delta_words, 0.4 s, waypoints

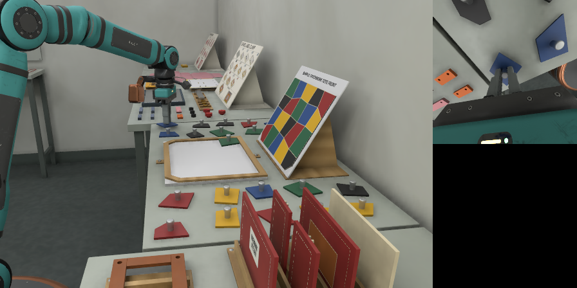R -185 355 1368, 0 100 0, -17 0 -99, 13. Camera 383, 0 31 95, 100 1 0

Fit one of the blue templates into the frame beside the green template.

R right 60 up 40 near 70 cw 23 close 13
